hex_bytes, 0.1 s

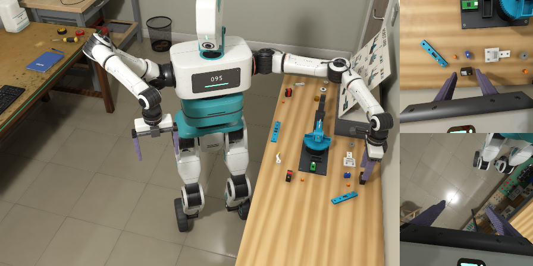R -198 1047 1060, 0 100 0, 98 0 20, 128. L 613 1198 1080, 0 100 0, 20 0 98, 58. Base. Camera 2110, -3 67 74, 100 4 0

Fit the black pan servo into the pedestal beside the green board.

80080080080080080000080880485A80D8008108BE800800800
